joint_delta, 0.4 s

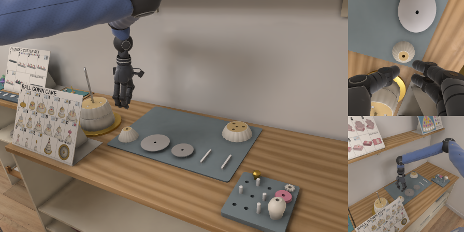R joints 96 42 -112 100 -68 8 -47, 757 -244 195, -7 12 -99, -97 -25 4, 23, tips 0 -23 177, 15 22 178, -15 22 178. Torso joints 911. Base. Camera -150 -1113 788, 72 49 -49, 52 -85 -10

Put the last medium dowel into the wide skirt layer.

R509586477518500497449499t500500500i500500500m500500500 B500500500
